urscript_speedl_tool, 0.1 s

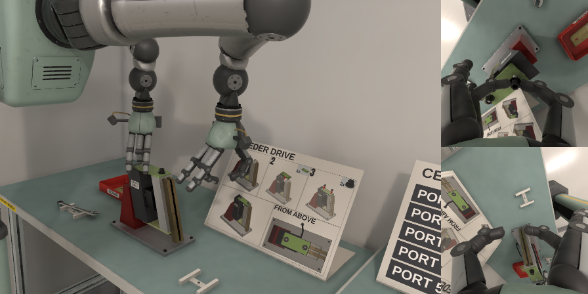R 27 335 868, 0 100 0, -86 0 -50, 30, tips 0 -25 129, 23 99 132, 0 23 131, -23 102 129. L -206 375 1110, 0 100 0, -1 0 100, 14, tips 0 18 129, 23 -77 145, 0 -14 131, -23 -78 145. Base. Camera 598, 2 28 96, 100 -6 0

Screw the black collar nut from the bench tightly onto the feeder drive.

speedl(in_tool([0.000, 0.000, 0.000, 0.00, 0.00, 0.00]), a=5) # right
rq_move(194) # right
set_thumb([0.000, 0.000, 0.000]) # right
set_index([0.000, 0.000, 0.000]) # right
set_middle([0.000, 0.000, 0.000]) # right
set_ring([0.000, 0.000, 0.000]) # right
speedl(in_tool([0.001, 0.014, 0.013, 0.00, 0.00, 0.00]), a=5) # left
rq_move(255) # left
set_thumb([0.000, 0.000, 0.000]) # left
set_index([0.000, 0.000, 0.000]) # left
set_middle([0.000, 0.000, 0.000]) # left
set_ring([0.000, 0.000, 0.000]) # left
set_base([0.000, 0.000, 0.00])
